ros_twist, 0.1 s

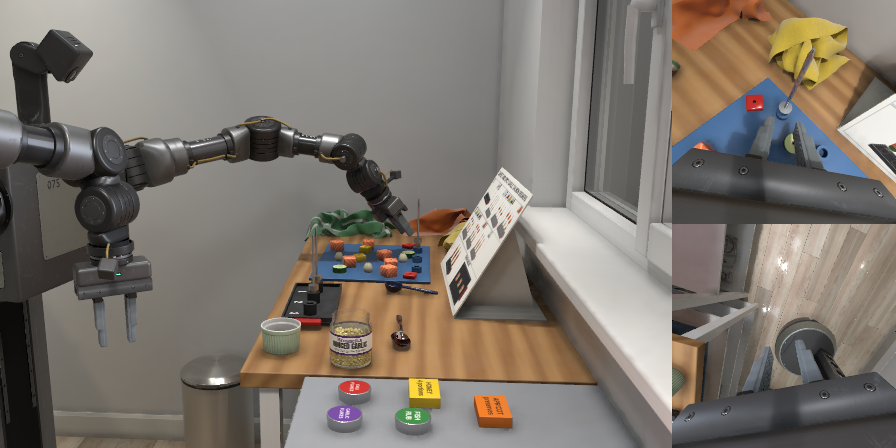R 400 -268 102, 0 0 -100, -71 -71 0, 32. L 650 715 78, 45 46 -76, 72 -69 0, 28. Base. Camera 1056 -1172 511, -30 93 -21, 95 31 0

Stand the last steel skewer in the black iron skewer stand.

right_twist: {linear: {x: 0.000, y: 0.000, z: 0.000}, angular: {x: 0.00, y: 0.00, z: 0.00}}
right_gripper: {position: 0.032}
left_twist: {linear: {x: 0.000, y: 0.000, z: 0.000}, angular: {x: 0.00, y: 0.00, z: 0.00}}
left_gripper: {position: 0.028}
cmd_vel: {linear: {x: 0.000, y: 0.000}, angular: {z: 0.00}}
